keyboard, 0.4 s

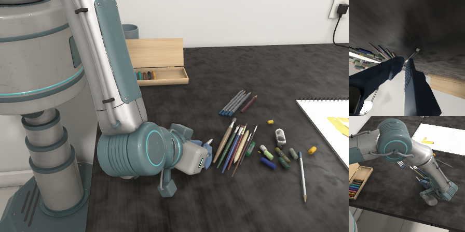R 65 413 470, 47 57 67, -82 0 57, 9. Camera 1190, 2 57 82, 100 -3 0

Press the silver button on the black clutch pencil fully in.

> a3 r18 s4 k6 j5
